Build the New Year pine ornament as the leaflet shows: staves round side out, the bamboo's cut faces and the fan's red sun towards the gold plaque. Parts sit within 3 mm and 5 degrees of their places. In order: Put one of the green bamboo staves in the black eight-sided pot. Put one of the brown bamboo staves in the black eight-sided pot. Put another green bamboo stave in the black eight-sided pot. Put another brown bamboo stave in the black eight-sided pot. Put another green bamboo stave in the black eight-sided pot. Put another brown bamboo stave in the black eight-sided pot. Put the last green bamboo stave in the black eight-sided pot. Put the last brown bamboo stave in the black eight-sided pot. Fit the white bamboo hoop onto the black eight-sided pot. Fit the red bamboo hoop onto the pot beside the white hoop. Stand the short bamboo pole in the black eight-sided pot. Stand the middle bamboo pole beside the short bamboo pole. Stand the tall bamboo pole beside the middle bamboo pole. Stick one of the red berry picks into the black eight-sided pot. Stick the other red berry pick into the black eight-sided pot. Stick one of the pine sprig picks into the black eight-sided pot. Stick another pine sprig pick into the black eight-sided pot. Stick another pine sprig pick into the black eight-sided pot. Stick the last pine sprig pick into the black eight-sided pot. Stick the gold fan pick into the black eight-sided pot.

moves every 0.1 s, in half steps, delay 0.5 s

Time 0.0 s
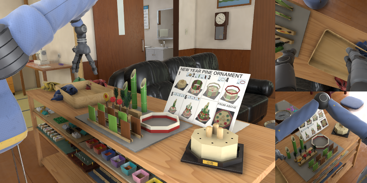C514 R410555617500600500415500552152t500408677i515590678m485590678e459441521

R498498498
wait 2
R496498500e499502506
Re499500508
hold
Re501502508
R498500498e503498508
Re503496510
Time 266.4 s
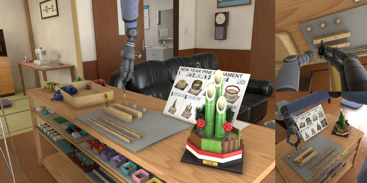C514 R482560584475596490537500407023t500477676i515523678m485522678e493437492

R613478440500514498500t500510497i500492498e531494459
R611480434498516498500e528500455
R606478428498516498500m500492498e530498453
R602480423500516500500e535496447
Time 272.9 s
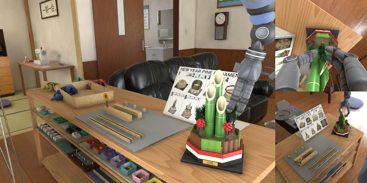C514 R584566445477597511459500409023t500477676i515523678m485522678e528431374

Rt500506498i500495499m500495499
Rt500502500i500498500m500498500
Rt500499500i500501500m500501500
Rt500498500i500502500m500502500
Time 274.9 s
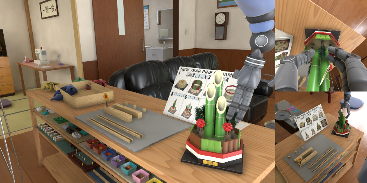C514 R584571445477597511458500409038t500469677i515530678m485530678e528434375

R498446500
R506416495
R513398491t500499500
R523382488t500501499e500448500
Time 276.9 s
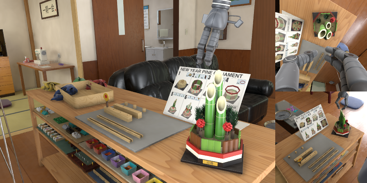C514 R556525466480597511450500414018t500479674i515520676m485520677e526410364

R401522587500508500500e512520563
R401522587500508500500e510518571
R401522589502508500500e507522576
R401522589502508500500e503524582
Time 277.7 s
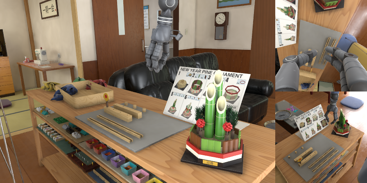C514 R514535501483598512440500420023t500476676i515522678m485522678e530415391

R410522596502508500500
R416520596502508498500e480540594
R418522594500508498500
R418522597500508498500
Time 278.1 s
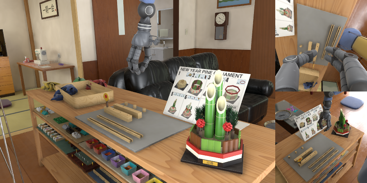C514 R494540520485598513435500424023t500476676i515522678m485522678e529420414

R419522601500508498500
R419524601500508498500
R423528601500508498500e451528603
R430548592502506498500e450538591
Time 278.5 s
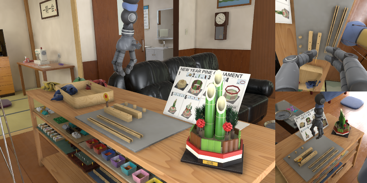C514 R476545540486598513431500427024t500476676i515522678m485522678e524427438

R439570580502506498500e450548577
R457580554
R473582531
R489566511502502500500
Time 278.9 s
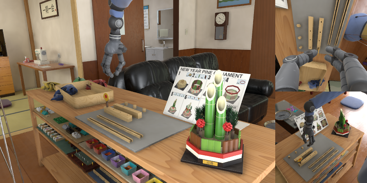C514 R461550559487598512428499431024t500476676i515522678m485522678e517432457

R496546502
R500522500
hold
hold
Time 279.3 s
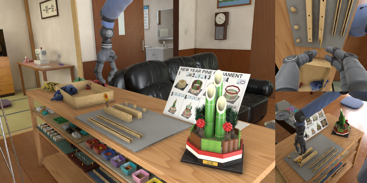C514 R448565576488599512425499434024t500476676i515522678m485522678e504444477

hold
hold
hold
R500500498
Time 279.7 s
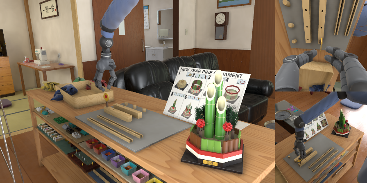C514 R447574577488598513425500434024t500476676i515522678m485522678e502448478

hold
hold
hold
hold
hold
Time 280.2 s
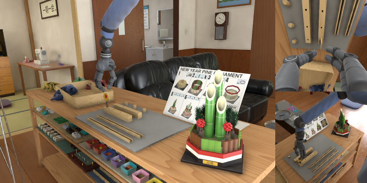C514 R448574577488598513424500434024t500476676i515522678m485522678e503448477

hold
R498514500
R498528500
R496540500500498500500
R498540500
R498534498
R498522500
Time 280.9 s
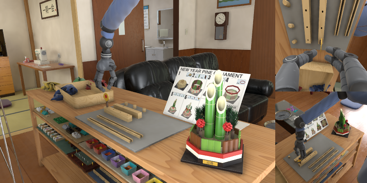C514 R448574577488598513424500434024t500476676i515522678m485522678e503449477

R498510500
hold
R496498500
Rt500504500i500496500m500496500
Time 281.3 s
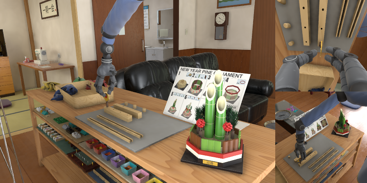C514 R448583577488598513425499434024t500476676i515522678m485522678e501454478

Rm500495500
Rt500504500i500495500m500495500
Rt500504500i500495500m500495500
Rt500504500i500495500m500495500
Rt500504500i500495500m500495500
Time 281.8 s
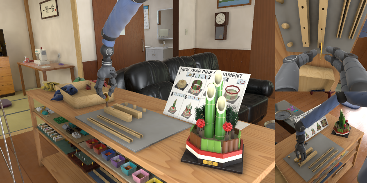C514 R448585577488598513425500434024t500476676i515522678m485522678e501455478

Rt500504500i500495500m500495500
Rt500504500i500495500m500495500
Rt500504500i500495500m500494500
Rt500504500i500495500
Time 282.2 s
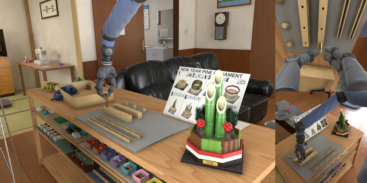C514 R448585577488598513425500434013t500481676i515517678m485516678e501455478

Rt500499500i500499500m500499500
Rt500505498i500497498m500496498
Rt500510495i500493496m500493496
Rt500514494i500491496m500490495
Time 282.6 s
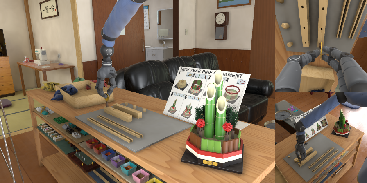C514 R448585577488598513425500434004t500485676i515512678m485511678e501455478

Ri500491496
Ri500491496
hold
R498486500
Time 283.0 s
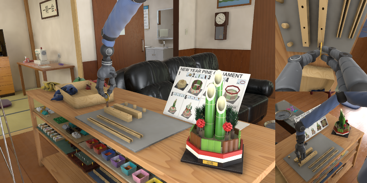C514 R448585577488598513425500434000t500487676i515509678m485509678e501455478

R498464500
R501436494e521456486
R506414479500502498500
R522418452500506498500
R537446416498508500500
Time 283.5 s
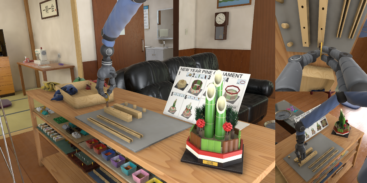C514 R448585577488598513425500434000t500488676i515509677m485508678e501455478

R551472389498510502500
R554480381500512502500e562482380
R556482381500512500500
R554482383498512500500
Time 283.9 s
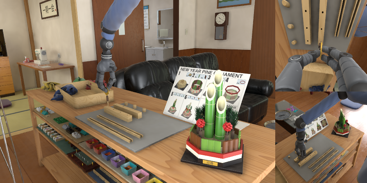C514 R449571574489598514424501435000t500488676i515509677m485508678e507445472

R558482383498512500500
R560482386498512502500e538480364
R564482388498512502500e530478365
R565482390498512500500e524476363
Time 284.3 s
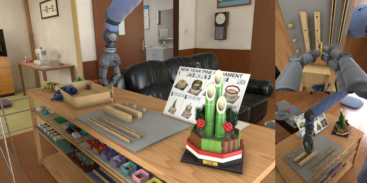C514 R459565554490598515420501440000t500488676i515509677m485508678e517442455

R569482390498512500500
R571482391498512500500
R573480393498512500500
R573480395500512500500e494480362
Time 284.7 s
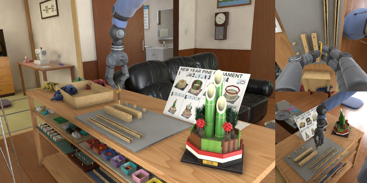C514 R473561527491598516414501448000t500488676i515509677m485508678e528437422

R573480395500512500500e488476361
R575480397498512500500e482478367
R577482397498512500500e475486372
R579482399498512498500e471486374
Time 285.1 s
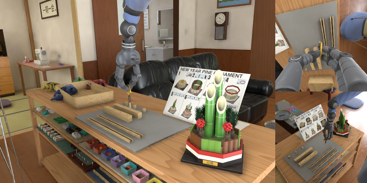C514 R489557504492598516410500456000t500488676i515509677m485508678e530433393

R582480401500512498500e466488383
R584480404500512500500e465488393
R586480406498512500500e464486405
R588482408498512498500
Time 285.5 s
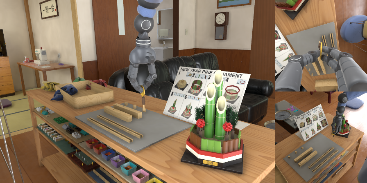C514 R505553482493598517407500464000t500488676i515509677m485508678e527429366

R590478410500512498500
R590482410500512500500
R593494418498512500500
R596516431498512498500e488500477
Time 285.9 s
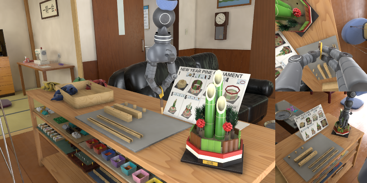C514 R521550464495598518404500472000t500488676i515509677m485508678e522426349

R585542456500510498500
R561560485500508498500
R533562505
R515546515
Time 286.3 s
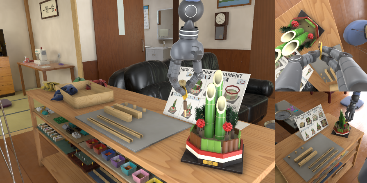C514 R544546442496598519402500481000t500488676i515509677m485508678e513425330

R503526512
R497510508
R496500502
hold
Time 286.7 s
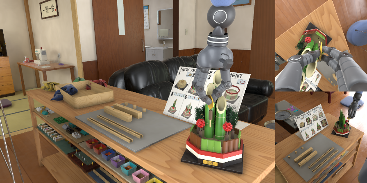C514 R559554435497598518401499487000t500488676i515509677m485508678e514426332

hold
hold
hold
R496496502
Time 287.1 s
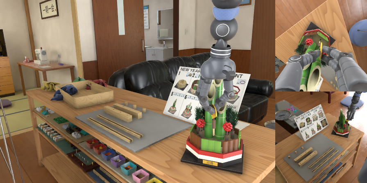C514 R561562437498598518401500488000t500488676i515509677m485508678e516429336

hold
hold
hold
hold
hold
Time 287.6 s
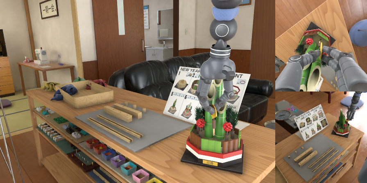C514 R561562437498598518401500488000t500488676i515509677m485508678e516429336

hold
R494502499
R494506497
R494508495
R494508495
R494508495
R494508497
R496508498
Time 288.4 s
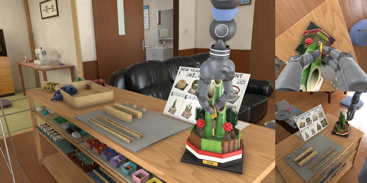C514 R561562437498598518401500488000t500488676i515509677m485508678e516429336

R496510500
R496510502
R496508502
R496508504
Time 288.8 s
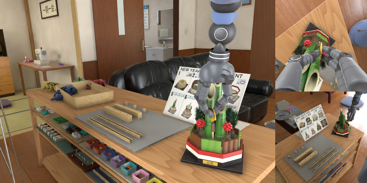C514 R560565436498598518401500488000t500488676i515509677m485508678e516430335

R496508504
R496508504
R496508502
R496504502
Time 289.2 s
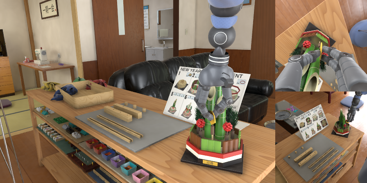C514 R560567436498598518401500488000t500488676i515509677m485508678e516431336

Re502496504
hold
hold
hold
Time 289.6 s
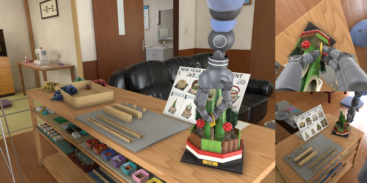C514 R560570436498598518401500488000t500488676i515509677m485508678e516431337

R498502500
R500506500
R500510500
R500508500
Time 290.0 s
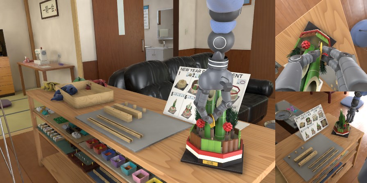C514 R560570437498598518401500488000t500488676i515509677m485508678e517431338

R498508500
R498508500
R498508500
R498508498
R496510498
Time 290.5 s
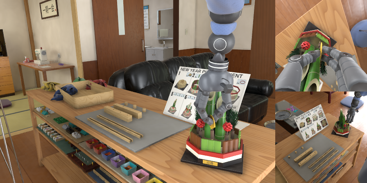C514 R561572437498598518401500488000t500488676i515509677m485508678e517432339

R496508500
R496504500
hold
hold
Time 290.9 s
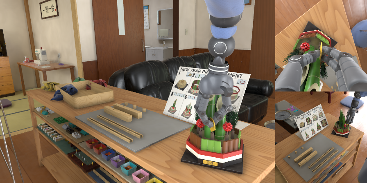C514 R561575437498598518401500488000t500488676i515509677m485508678e518433340

hold
R498500500499494494500t500510496i500493498m500493497
R500500500501488488500t500508497i500494498m500494498
R500500498503482484500t500507497i500495498m500495498
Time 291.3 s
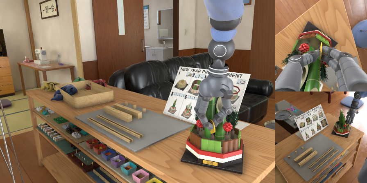C514 R561576437498598518401500488000t500488676i515509677m485508678e518433340

R500500498504476480500t500506498i500496499m500496499
R496500498506472477500t500506498
R496500496508472475500t500505498i500496499m500497499
R495500494510472475500
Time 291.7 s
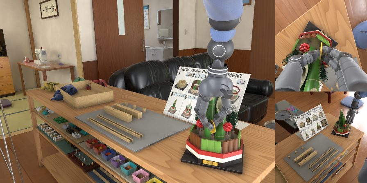C514 R561576437501598518401504484000t500488676i515509678m485508678e517433339

R496500496512470475500i500496499
R496502496514470477500i500497499m500498499
R494502497516470479500
R495502494516470481500
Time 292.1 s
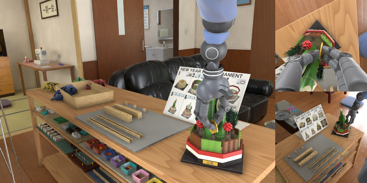C514 R561576436512597523408520466000t500487676i515510678m485508678e514433333

R497500494515468483500
R500500496511466489500
R500500498507464493500
R500500498504462498500t500507497i500498500e505496506
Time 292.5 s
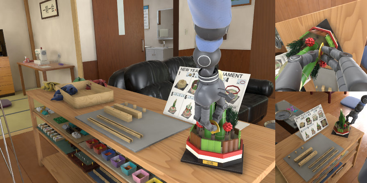C514 R561576436521591535421537451001t500486677i515510678m485509678e509433324

R502500498502462498500
R502498500502464500500
R500500500502470500500
R500500500502478500500
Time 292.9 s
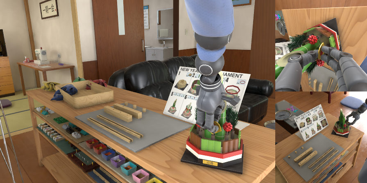C514 R561576435519587545436546439001t500485677i515510678m485509678e506433319

R498498500500484500500
hold
Rm500499500
hold
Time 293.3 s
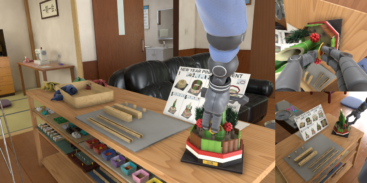C514 R562576435508586550454548425001t500485677i515510678m485509678e507432320

hold
hold
Rt500504499i500499500m500499500
Rt500501500i500499500m500499500
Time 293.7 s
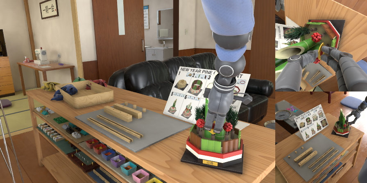C514 R562576435503586550461547421002t500485677i515510678m485509678e508432322

Rt500498500i500502500m500502500
Rt500497499i500503500m500503500
Rt500497499i500505500m500505500
Rt500495499i500508500m500508500
Rt500497500i500506500m500507500
Rt500499500
hold
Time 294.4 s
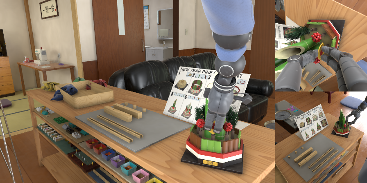C514 R562577435503586550461548421005t500483677i515511678m485510678e508432322

hold
hold
hold
R496478500
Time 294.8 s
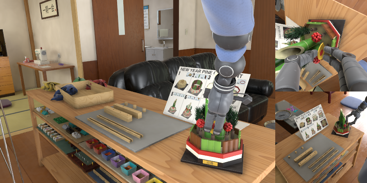C514 R562577435503586551461548421016t500479677i515518678m485518678e508432322

R496456500
R498432500
R498418498498500500500t500496500i500504500m500505500
R491414491488500503500t500488500i500513500m500513500
R486420481476502504500t500480500i500521500m500521500
R479448470460504505500t500477500i500524500m500523500
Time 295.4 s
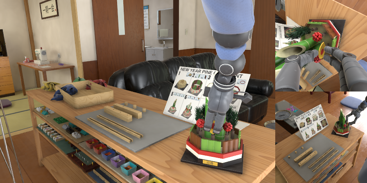C514 R562573435503586551461548421016t500480677i515518678m485518678e507431320

R472474458448504505500i500517500
R472488458446502505500e546482564
R477490464452502506500
R484492473464502505500
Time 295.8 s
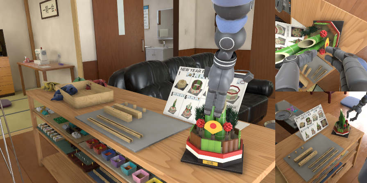C514 R561558433503589546461543419029t500473677i515525678m485525678e503428315

R486496481474502502500
hold
hold
hold
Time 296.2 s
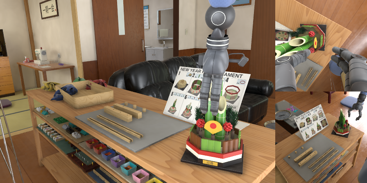C514 R556553423501599512457511410069t500453677i515545678m485545678e510424324

R496496500498500500500
hold
hold
hold
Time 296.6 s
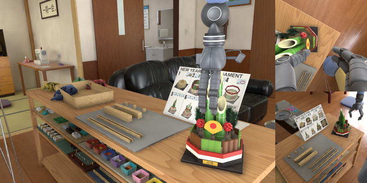C514 R555553420500600501456501410069t500453677i515545678m485545678e513423329

hold
hold
hold
hold
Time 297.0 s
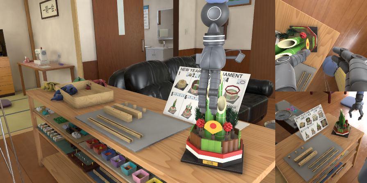C514 R555553420500600500456500410069t500453677i515545678m485545678e513423330

hold
hold
hold
hold
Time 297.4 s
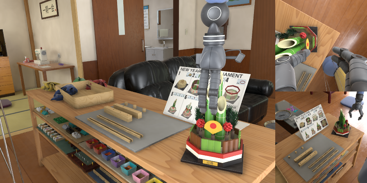C514 R555553420500600500456500410069t500453677i515545678m485545678e513423330

hold
hold
